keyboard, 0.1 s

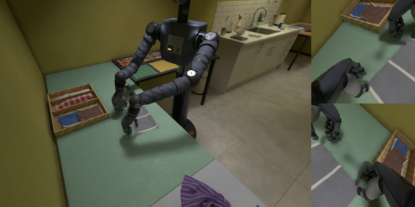R -213 681 829, 33 93 17, -69 36 -63, 24, tips 15 27 124, 21 66 125, 4 67 125, -13 67 122, -27 69 109. L -124 681 643, 33 93 17, 91 -36 18, 25, tips 15 -27 124, 21 -66 125, 4 -67 125, -13 -67 121, -28 -69 109. Base. Camera 732, 1 61 79, 100 -2 0

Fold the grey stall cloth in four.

R> a1 r3 s1 j1 L> r2 s1 k1 j1
